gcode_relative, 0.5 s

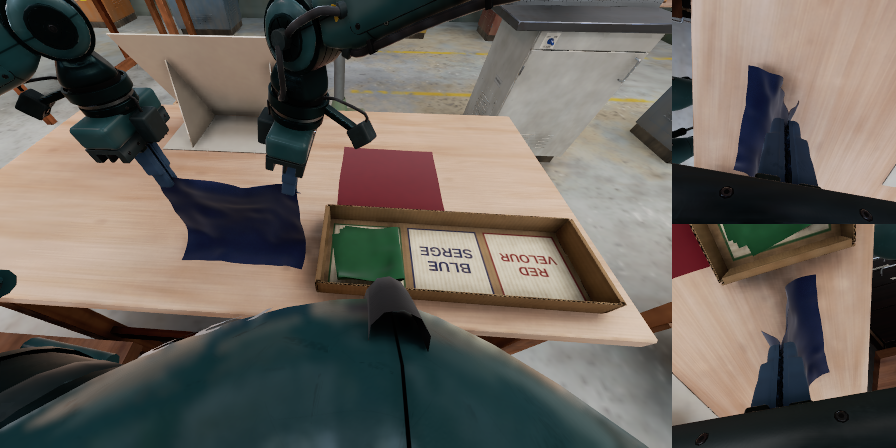R 385 138 161, -1 22 -98, -100 -6 0, 2. L 368 346 159, 0 -4 -100, 99 10 0, 2. Base. Head 10 52. Camera 103 13 442, 61 11 -79, 17 -98 0

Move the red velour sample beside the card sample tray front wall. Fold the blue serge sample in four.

T1 G91 G1 X28.4 Y3.1 Z-31.9 A0.0 B0.0 C0.0 S3.5
T2 G91 G1 X28.2 Y2.3 Z-31.2 A0.0 B0.0 C0.0 S3.6
